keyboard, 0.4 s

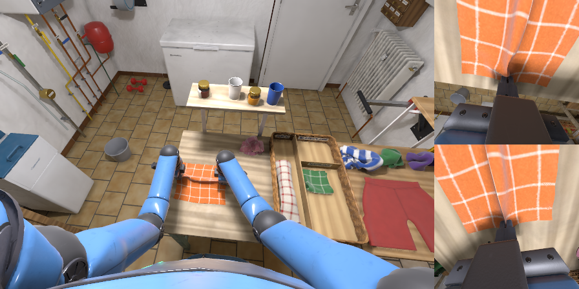R 33 885 403, 0 100 0, 10 0 100, 2. L -198 886 431, 0 100 0, -10 0 -100, 2. Base. Head 6 54. Camera 917, 0 81 58, 100 0 0

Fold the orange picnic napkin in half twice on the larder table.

R> a5 r39 w4 i2 j1 L> a4 r40 w2 i2
